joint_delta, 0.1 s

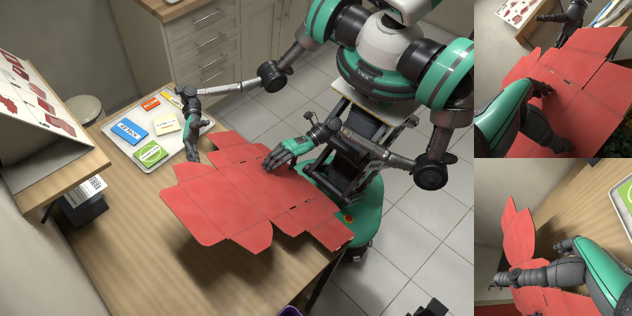R joints 35 18 11 71 83 -81 32, 590 -206 918, -12 99 -4, 92 10 -39, 96, tips 88 -8 99, 21 106 124, 4 106 125, -13 107 122, -28 104 102. L joints 19 22 -65 120 -40 -66 52, 420 -50 822, 56 -1 -83, -77 35 -53, 96, tips 16 10 122, 21 -106 124, 4 -106 126, -13 -107 122, -28 -104 102. Torso joints 233. Base. Camera 959 391 1785, -38 -47 -80, -75 66 -3

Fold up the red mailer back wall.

R568475464391523458450500t508503493i500500500m500500500r500500500l500500500 L501500502496501502502500t501498501i500500500m500502501 B500500500
